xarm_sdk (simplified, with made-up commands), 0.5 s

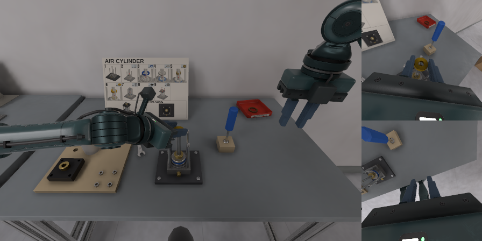R 420 -274 256, 0 0 -100, -17 -99 0, 28. L 470 8 189, 61 -62 -50, -71 -70 0, 34. Base. Head 0 38. Camera 116 0 496, 79 0 -62, 0 -100 0
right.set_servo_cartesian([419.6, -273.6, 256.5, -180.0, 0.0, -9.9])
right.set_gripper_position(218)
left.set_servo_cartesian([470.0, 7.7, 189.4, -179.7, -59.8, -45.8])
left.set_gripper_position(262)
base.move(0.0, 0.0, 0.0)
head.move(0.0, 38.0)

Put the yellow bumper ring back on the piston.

right.set_servo_cartesian([419.5, -273.6, 256.5, -180.0, 0.0, -9.9])
left.set_servo_cartesian([468.1, 8.8, 175.8, -179.7, -59.8, -45.8])
left.set_gripper_position(0)
base.move(0.2, 0.0, 0.0)
head.move(0.1, 37.9)
